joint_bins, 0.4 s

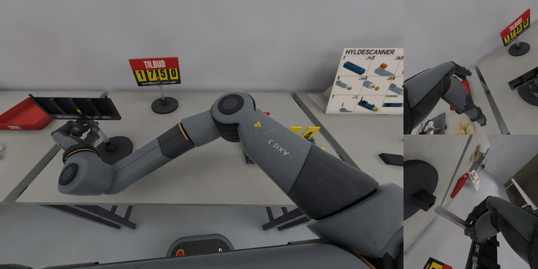R joints 96 -1 -95 89 -4 -74 27, 470 330 153, 100 -3 -7, 4 100 3, 8, tips 17 34 123, 24 58 125, 6 58 124, -14 43 57. L joints 30 96 19 90 92 -101 9, 470 522 372, 0 0 -100, -100 0 0, 96, tips 17 13 122, 29 -106 123, 6 -107 125, -18 -107 121. Torso joints 553. Base. Camera 129 -6 457, 67 -5 -74, -8 -100 0

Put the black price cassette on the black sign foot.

127 127 130 129 135 129 124 0 128 128 128 128 128 128 128 128 128 128 128 128 128 128 128 128 128 128 128 255 128 128 128 128 128 128 128 128 128 128 128 128 128 128 128 128
